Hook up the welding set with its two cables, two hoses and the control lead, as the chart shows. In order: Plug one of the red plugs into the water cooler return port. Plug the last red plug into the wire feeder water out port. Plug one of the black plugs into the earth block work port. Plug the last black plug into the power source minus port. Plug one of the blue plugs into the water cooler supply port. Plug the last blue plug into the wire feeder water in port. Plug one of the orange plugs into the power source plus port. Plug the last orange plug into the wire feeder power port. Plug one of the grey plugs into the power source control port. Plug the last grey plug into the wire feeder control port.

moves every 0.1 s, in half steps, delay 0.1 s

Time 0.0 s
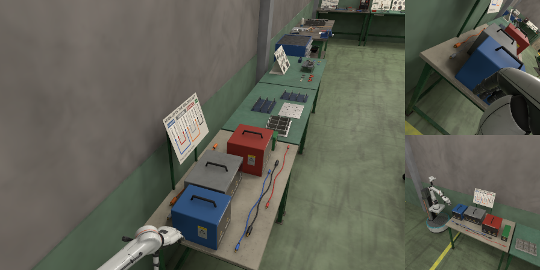C532 R450785459500600499533501595136t521485675i530648677m506649678r482650673l460647646e375736350

hold
Ri499500500m500498500
Ri497500500m500473498r500485502l500497502
Ri494500500m501437479r501441491l502469509
Ri493500499m502424446r502417458l509424494
Rm503446440r503431425l510415454
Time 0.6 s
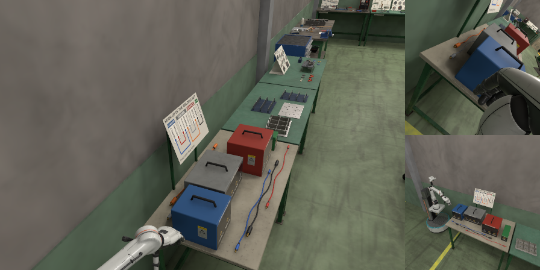C532 R450785459500600499533501595126t521485675i527648677m506615673r482625674l461637651e375736350

Rm502479458r502470436l506447436
R500500500m501496484l501486452
Rm500499491r501500492l500500482
Rm500500494r501500497l501500495
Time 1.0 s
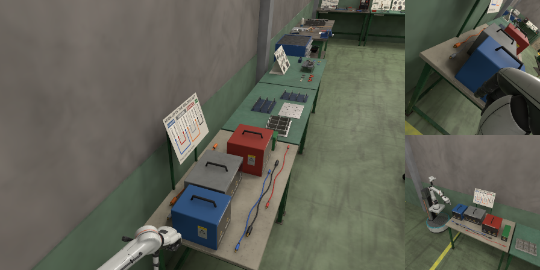C532 R450785459500600499533501595097t521484675i522643678m509562612r485557597l469553593e375736350

R500496500l501500497
R501490498e500492500
R501480498l501501498e500480500
R500472500e500470500
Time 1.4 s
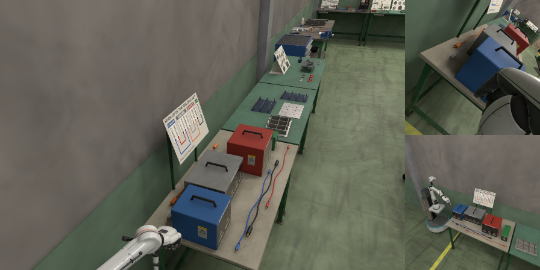C532 R450784459500600499532501595097t521484675i522643678m509562606r486557594l470554587e375735351

R500466500l500501499e500464500
R500458500l500501499e500460500
R501450498l500501499e500458500
R501448498e500458500
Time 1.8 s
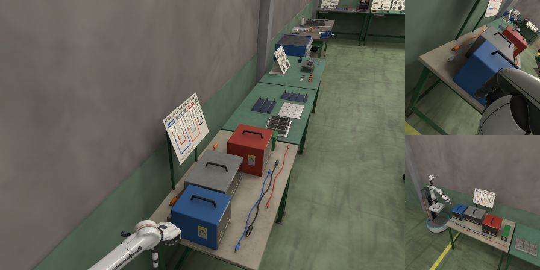C532 R450777459500600499532501595097t521484675i522643678m509562606r486557594l470555586e375728351

R500452500e500458500
R500456500e500458500
R500458500e500458500
R501458498e500458500
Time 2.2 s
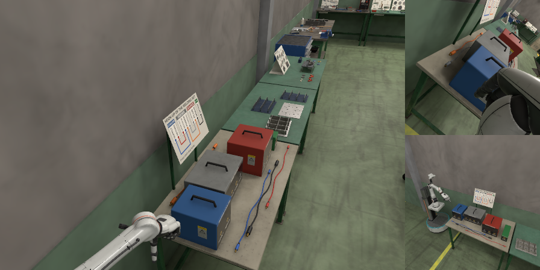C532 R450766459500600499533501595097t521484675i522643678m509562606r486557594l470555585e376718351

R500456500e500458500
R500458500e500458500
R498458499e500458500
R499460497e498458499
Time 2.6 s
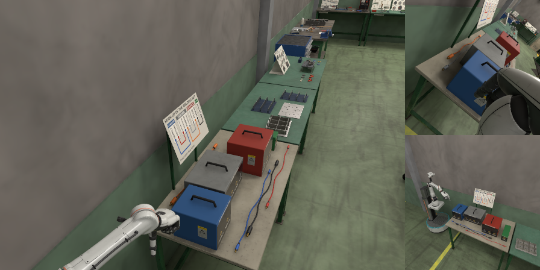C532 R450757459500600499533501595097t521484675i522643678m509562606r486557594l470555585e376709351

R501456498e500458500
R500458500e500458500
R500458500e500458500
R500456500e500458500
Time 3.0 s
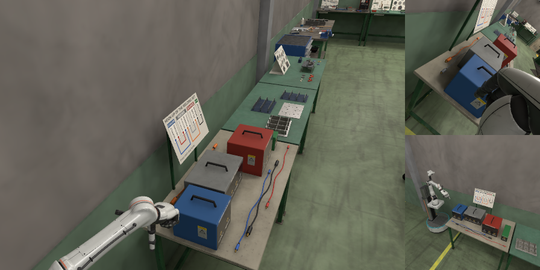C532 R450748459500600499533501595097t521484675i522643678m509562606r486557594l470555585e376700351

R501458498e500458500
R501460498e500458500
R500460500e500458500
R500458500e500458500
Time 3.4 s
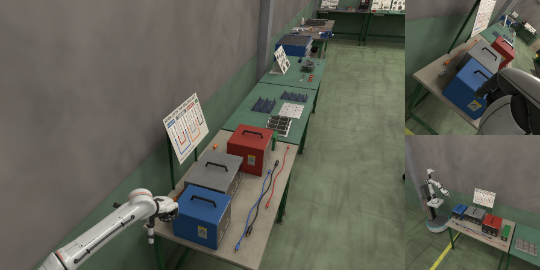C532 R450739459500600499532501595097t521484675i522643678m509562606r486557594l470555585e376691351

R500458500e500458500
R501458498e500458500
R501456498e500458500
R501458498e500458500
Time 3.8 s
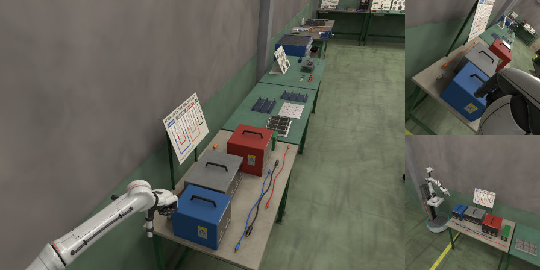C532 R450730459500600499532501595097t521484675i522643678m509562606r486557594l470555585e376682351

R500458500e500458500
R500462500e500458500
R498468499e498458499
R498476499e499468497
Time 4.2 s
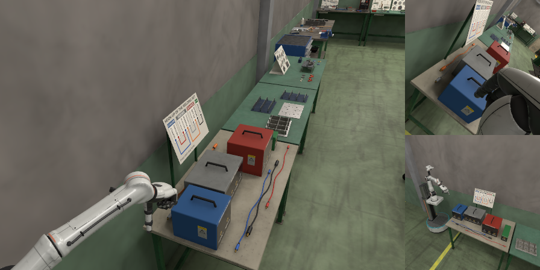C532 R450721459500600499532501595097t521484675i522643678m509562606r486557594l470555585e376673351

R501486498e498482499
R501494498
hold
hold
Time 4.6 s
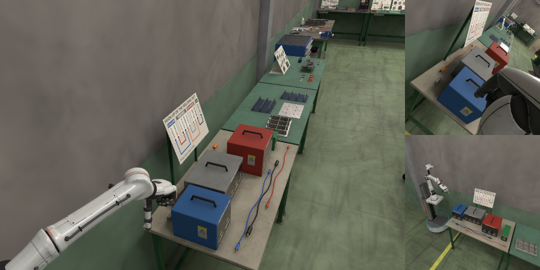C532 R450718459500600499532501595097t521484675i522643678m509562606r486557594l470555585e375668350

hold
hold
B504495500
B509489500
B515481500
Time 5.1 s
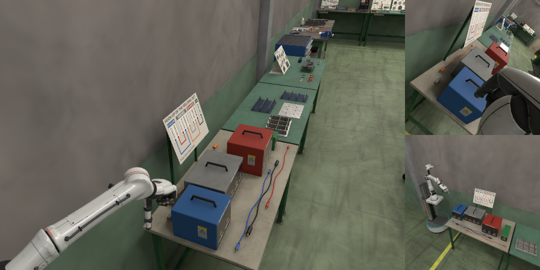C532 R451717459500600500533500595097t521484675i522643678m509562606r486557594l470555585e376668351

B521475500
B527468500
B531463500
B534458501
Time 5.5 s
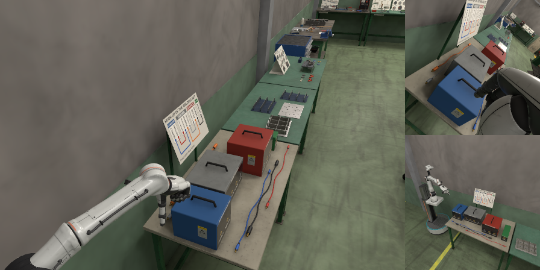C532 R466717465500600499533500595097t521484675i522643678m509562606r486557594l470555585e389668355

B538454501
B541451500
B543448500
B544446501
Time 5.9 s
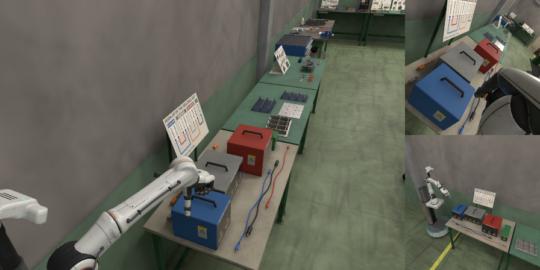C532 R490718474500600499532501595097t521484675i522643678m509562606r486557594l470555585e412668365

B544446501
B544446500
B543448500
B541451500
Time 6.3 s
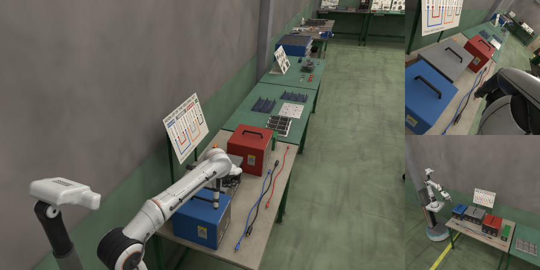C532 R519718485500600499532501595097t521484675i522643678m509562606r486557594l470555585e441668375

B539453500
B535457501
B531463501
B526469500
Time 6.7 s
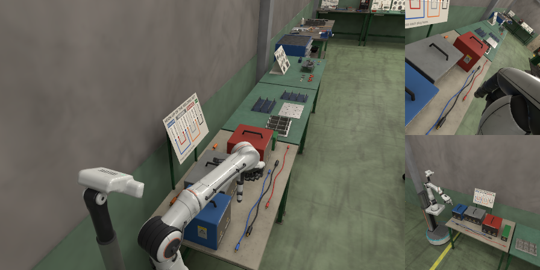C532 R543718495500600499532501595097t521484675i522643678m509562606r486557594l470555585e466668385

B521474500
B516480500
B510487500
B505495500
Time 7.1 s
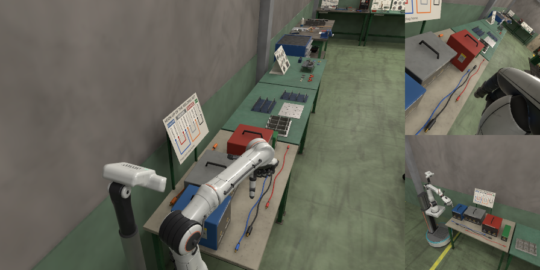C532 R555718499500600499532501595097t521484675i522643678m509562606r486557594l470555585e480668390

hold
hold
hold
hold
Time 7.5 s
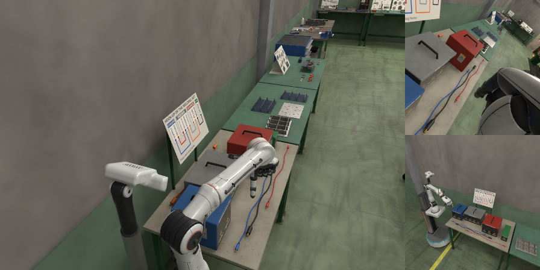C532 R555718500500600499532501595097t521484675i522643678m509562606r486557594l470555585e481668391

hold
hold
R492502503502504501500t500505501i500497500
R483504508502506501500t500510501i500491500
R467508514503512503500t500514501i500492499
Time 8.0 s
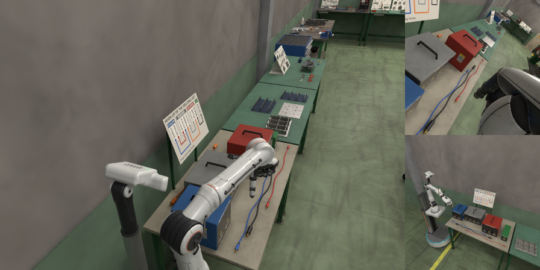C532 R554718500499600500534500594091t521488676i522638679m509562606r486557594l470555585e481668391

R455512522505518504500t500513500i500494498
R439518530506524505500t500512500i500493499
R425522536508528506500t500513500i500488500
R418524540508530506500t500513500i500486500
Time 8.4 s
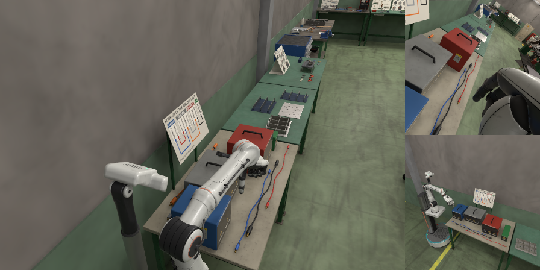C532 R543721506496600503548499588069t522505676i522628678m509562606r486557594l470555585e480669385

R418524540509532509500t500512500i500487499
R418522540509532509500t500509499i499487491
R418522540509532509500t500509493i500487483
R416526541509532509500t500510485i502489481
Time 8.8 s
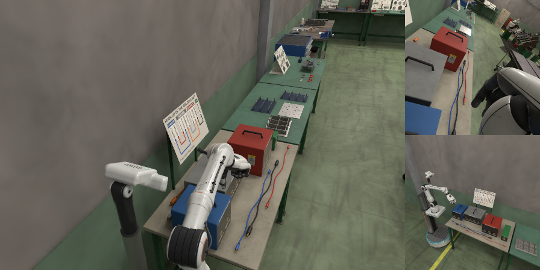C532 R525726516494599511567496574044t522519676i521608672m509562606r486557594l470555585e486670380

R412528544509534509500i502492488
R412528546509534510500t500503491i501497496
R411530548510536511500t502507491i501498499
R413532547510536511500t501506493i500499500
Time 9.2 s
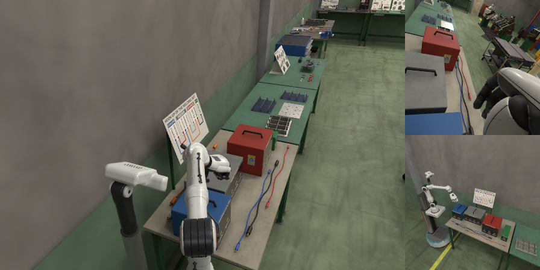C532 R506732526493598520584495554031t522529661i524599656m509562606r486557594l470555585e493668386

R413534547509534510500t501504495
R414534549509534510500t501502499i500499500
R414536549509534510500
R416538550509534510500
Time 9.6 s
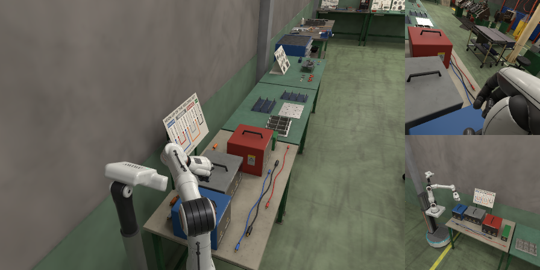C532 R487739537494595529596498528024t524535655i524598656m509562606r486557594l470555585e492667404

R416538550509534510500t500501500
R416538550509534510500
R416538550509534510500
R421542550509532510500
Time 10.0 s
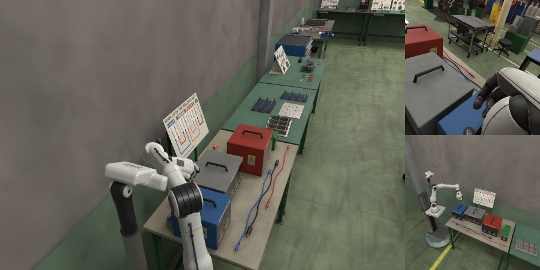C532 R468748549497593537600502501023t524536655i524598656m509562606r486557594l470555585e482670425

R424548552509532509500
R430558550509530509500
R437566548507522508500
R451574546504512506500
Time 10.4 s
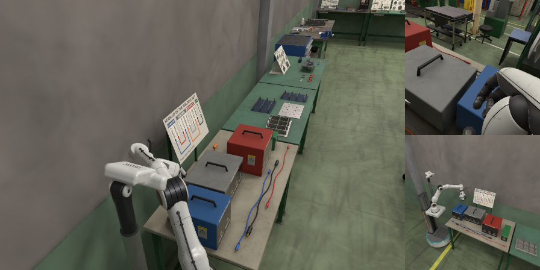C532 R452759561503590543597508477023t524536655i524598656m509562606r486557594l470555585e468681445

R464586541503504503500
R477594538
R486598531
R494598528
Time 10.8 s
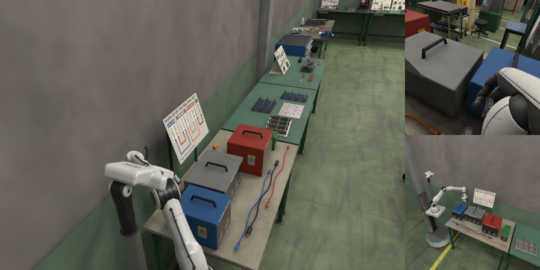C532 R444779570504590544596509473023t524536655i524598656m509562606r486557594l470555585e459694458

R498600523
R502594521
R503586517
R506570511
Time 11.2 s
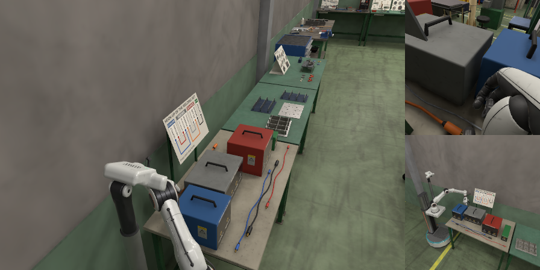C532 R443801575504590544596509473023t524536655i524598656m509562606r486557594l470555585e455704466

R506552507
R505534504
R504518502
R503506499
